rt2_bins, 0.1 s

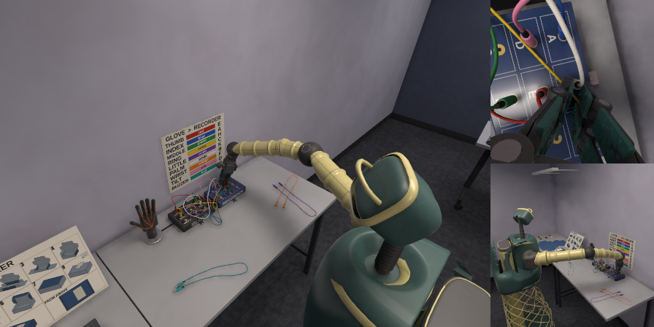R 1029 -298 67, 13 26 -96, 89 -46 -1, 11. Base. Camera -9 565 1152, 58 -58 -58, -70 -72 3

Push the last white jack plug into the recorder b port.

0 128 127 128 128 128 128 205 128 128 128
